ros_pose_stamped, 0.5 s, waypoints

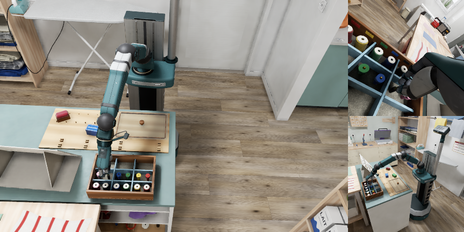R 789 -63 75, 0 0 -100, 99 -11 0, 5, tips 15 34 124, 21 50 124, 4 57 125. Base. Camera 1402 212 1133, -68 0 -73, -5 100 6
pose: {position: {x: 0.7890, y: -0.0631, z: 0.0751}, orientation: {x: -0.744, y: -0.669, z: 0.001, w: 0.001}}
gripper: {position: 0.0051}
thumb: {thumb_x: 0.0152, thumb_y: 0.0335, thumb_z: 0.1244}
index: {index_x: 0.0208, index_y: 0.0500, index_z: 0.1244}
middle: {middle_x: 0.0042, middle_y: 0.0572, middle_z: 0.1251}
base: {forward: 0.0000, left: 0.0000, turn_left: 0.000}

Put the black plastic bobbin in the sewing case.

pose: {position: {x: 0.7894, y: -0.0633, z: 0.0716}, orientation: {x: -0.744, y: -0.668, z: 0.001, w: 0.000}}
gripper: {position: 0.0000}
thumb: {thumb_x: 0.0140, thumb_y: 0.0371, thumb_z: 0.1235}
index: {index_x: 0.0208, index_y: 0.0500, index_z: 0.1243}
middle: {middle_x: 0.0043, middle_y: 0.0542, middle_z: 0.1240}
